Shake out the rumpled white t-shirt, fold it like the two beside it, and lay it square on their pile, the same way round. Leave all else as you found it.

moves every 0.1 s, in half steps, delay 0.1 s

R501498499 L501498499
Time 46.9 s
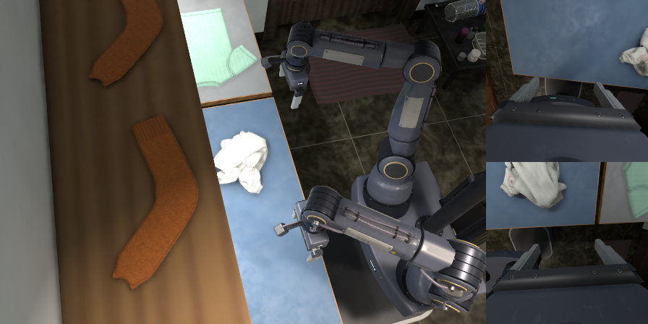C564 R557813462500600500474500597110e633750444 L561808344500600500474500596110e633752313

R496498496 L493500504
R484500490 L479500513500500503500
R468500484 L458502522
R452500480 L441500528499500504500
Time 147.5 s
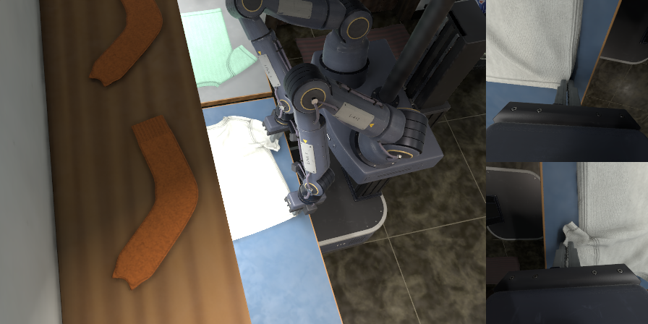C564 R551866448489599495408488462004e521754494 L567865383489599496593511534003e555736411

R521492507504500490500 L525490506503500492500e511482480
R516494504504500493500 L518492504503500494500e510484479
R510496501501500496500 L510496501501500496500e507490484
Le501496493
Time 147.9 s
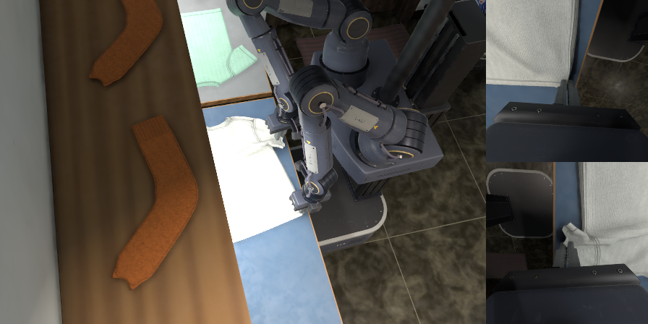C564 R555864450496600498407496462004e521753495 L572864384496600499594505534003e557732407

R501498501
hold
hold
hold
R497486500503498494500 L504492504504494493500
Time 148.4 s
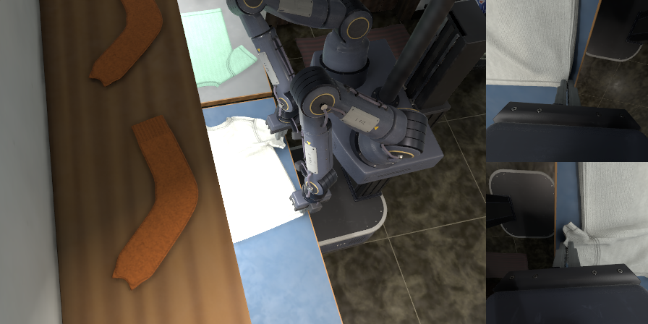C564 R556864450497600498407496462004e521753495 L572864384497600499594504534003e558731406

R493472499506496489500 L501488504506488489500
R492470494506498489500 L497492500504492490500e568470339
R489474494504500490500 L494492500504498490500e587490312
R486474491504500490500 L486480489503500492500e592502340
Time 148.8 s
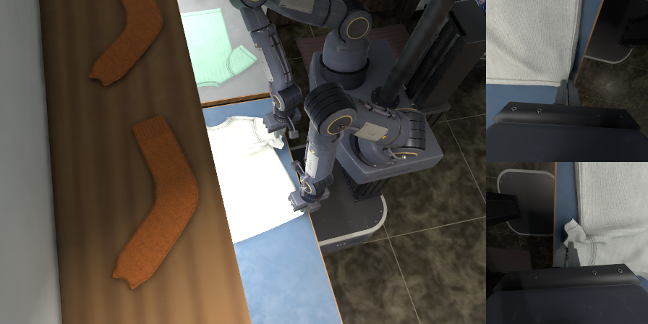C564 R554859449503600501408503461004e522749498 L572862385503600502592496539003e566725386

R480472491504500487500 L486476489503500489500e571508396
R472472491506500486500 L484480496504500487500
R465474487504500487500 L482486499506500486500
R460476483504500487500 L480488494507500487500
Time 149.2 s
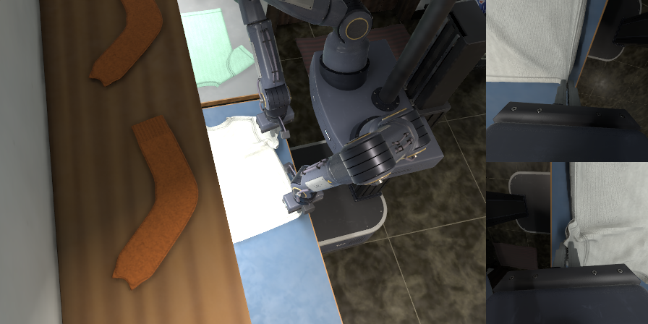C564 R549853447512599505409513461004e522748503 L569858383511599504591488539003e582726361

R456480481507500487500 L477492491507500487500
R456484481507500487500 L477494491506500486500
R455488480504500487500 L476494490506500486500
R453494481504500487500 L476496490506500489500
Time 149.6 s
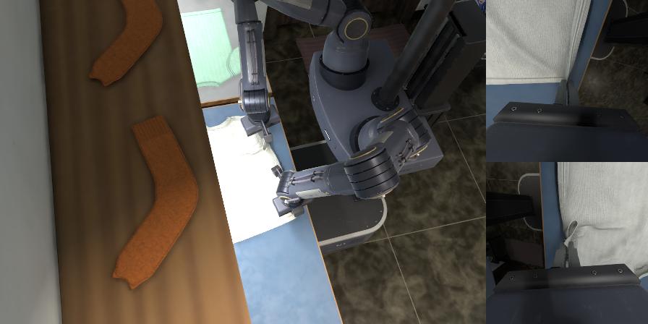C564 R540849443522597509411523462004e521751504 L564856381522597509589477538003e584730355

R452500480504500487500e489538483 L475498491506500489500
R452504480506500489500e489544475 L475500491504500487500
R452508480507500487500 L473502490504500487500
R456510481507500487500 L475506491506500486500
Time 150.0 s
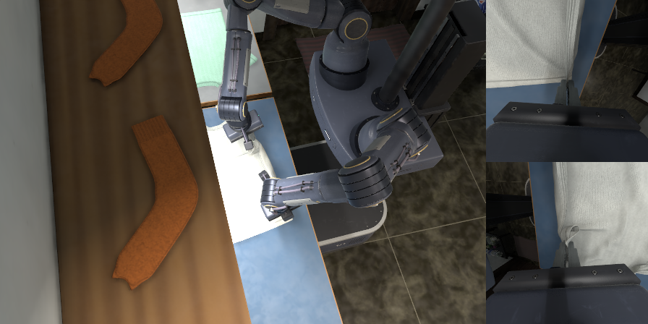C564 R529849438531594512413533463004e519759501 L558856378531594513587467537003e581736353

R459514484506500489500 L477508491506500486500
R462520487504500487500 L480508491504500487500
R466524489504500487500 L483510491504500487500
R470526490506500489500 L484512493506500489500
